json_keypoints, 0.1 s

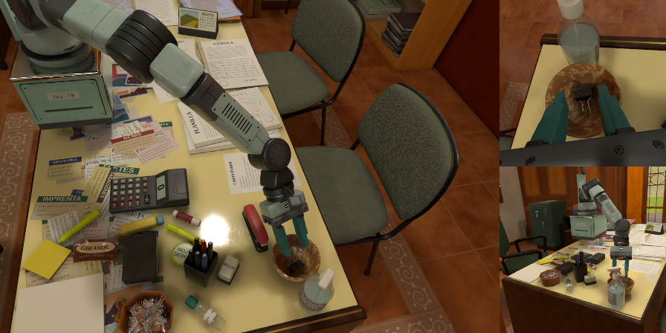R 493 -609 83, 20 -65 -73, -96 -29 0, 41. Camera 239 -915 821, 22 58 -78, 97 -24 10
{"arm": {"points": [469.0, -530.6, 170.7, 521.7, -600.1, 82.9, 463.3, -617.7, 82.8]}}

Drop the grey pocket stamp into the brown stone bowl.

{"arm": {"points": [462.4, -526.5, 188.8, 506.0, -600.1, 98.1, 439.6, -608.9, 98.2]}}
